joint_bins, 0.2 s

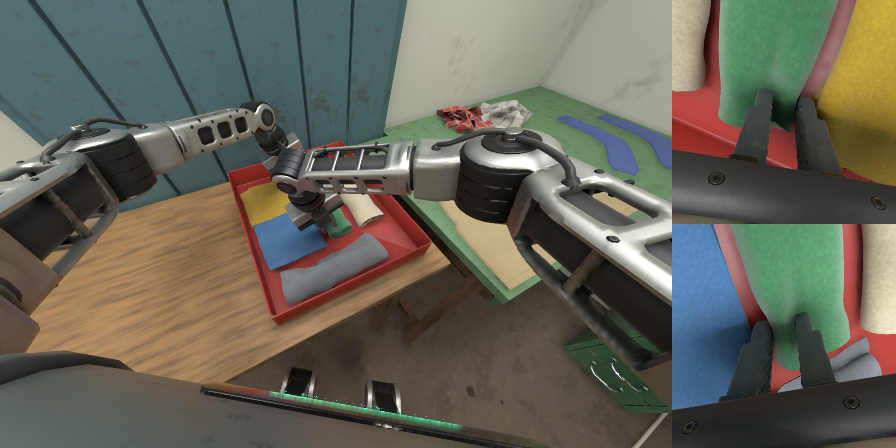R joints 81 -12 -106 66 72 -85 48, 450 78 834, 22 -23 -95, 53 -79 31, 19. L joints 74 28 -85 50 94 -63 -127, 617 193 833, 18 -29 -94, -53 78 -34, 19. Torso joints 410. Base. Head 8 52. Camera 114 11 1276, 61 9 -79, 14 -99 0

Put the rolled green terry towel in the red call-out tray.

129 129 129 128 130 127 127 69 129 126 128 126 128 126 128 70 128 128 128 128 128 128
